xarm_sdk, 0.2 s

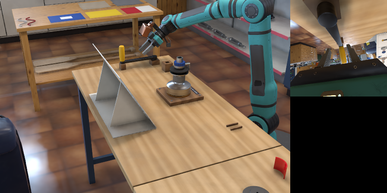R 624 -455 911, 75 16 -64, -21 98 0, 50. Camera 884 1492 1648, -12 -88 -47, -99 15 -2
arm.set_servo_cartesian([623.9, -454.8, 911.1, -179.9, 50.3, -167.7])
arm.set_gripper_position(384)

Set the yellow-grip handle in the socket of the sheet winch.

arm.set_servo_cartesian([624.6, -453.5, 872.5, -180.0, 50.3, -167.2])
